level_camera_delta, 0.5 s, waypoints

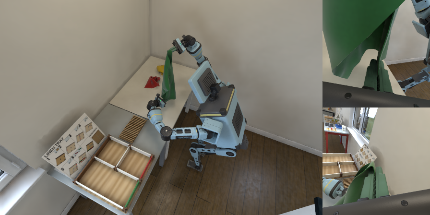R 90 765 1209, -82 18 -54, -55 -49 67, 2. L 109 1242 1142, 74 26 63, 65 0 -76, 2. Base. Camera 2191, 3 77 64, 100 -4 0

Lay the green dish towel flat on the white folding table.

R503499498500500500498 L501499499500501500498
